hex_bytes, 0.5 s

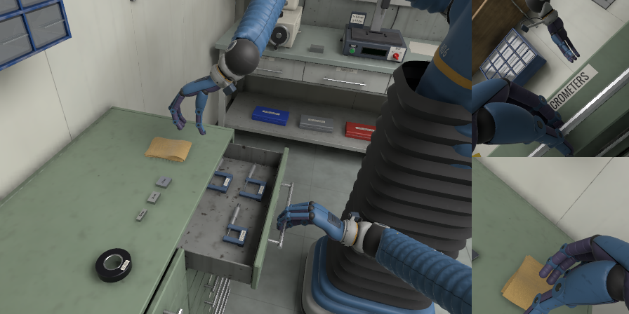R -96 501 780, -13 98 -13, -97 -10 21, 47, tips 14 10 144, 23 72 142, 6 72 142, -11 73 138. L 160 675 598, -81 54 22, 52 84 -14, 6, tips 14 -25 145, 22 -46 142, 7 -45 143, -10 -51 138. Camera 702, 3 61 79, 100 -5 0

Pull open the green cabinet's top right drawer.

7FF8008008008008009878008008008008008008008008008008008007FCAA33DF800800800FFF8008008008047EF80D800800800800800800
